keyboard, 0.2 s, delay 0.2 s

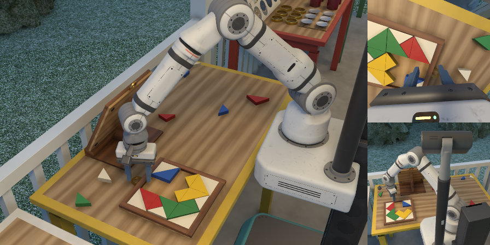R -144 883 907, 0 100 0, -100 0 9, 49. Base. Camera 960, 0 60 80, 100 1 0

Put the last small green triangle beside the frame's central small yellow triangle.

> a20 s10 q7
